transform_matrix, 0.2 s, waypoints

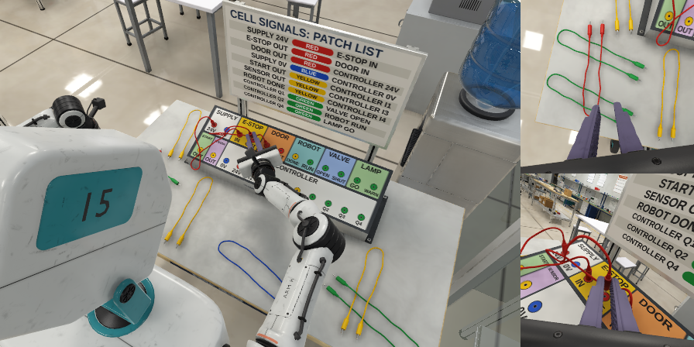R 724 130 145, 76 62 -22, 66 -71 26, 11. L 395 408 179, 18 0 -98, 37 -93 6, 23. Base. Camera 15 -272 981, 55 29 -79, 47 -88 0
right matrix: -0.004 0.656 0.755 0.724 0.347 -0.707 0.616 0.130 0.938 0.264 -0.224 0.145; gripper: 0.011
left matrix: 0.913 0.368 0.177 0.395 0.374 -0.927 0.003 0.408 0.165 0.063 -0.984 0.179; gripper: 0.023
base: 0.000 0.000 0.000

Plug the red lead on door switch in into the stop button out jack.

right matrix: -0.003 0.656 0.755 0.724 0.347 -0.707 0.616 0.130 0.938 0.264 -0.226 0.142; gripper: 0.000
left matrix: 0.913 0.368 0.177 0.396 0.374 -0.928 0.003 0.408 0.165 0.063 -0.984 0.179
